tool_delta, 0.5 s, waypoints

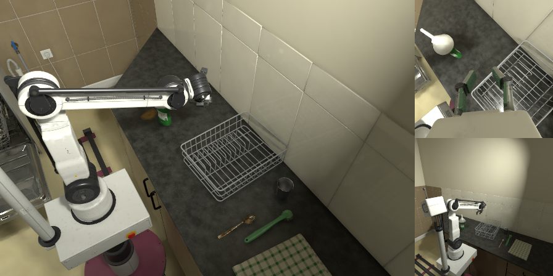R -33 919 1024, 0 82 57, 100 0 -1, 40. Camera 1255, 0 75 66, 100 1 0

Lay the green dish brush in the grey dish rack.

R321627480475500536503
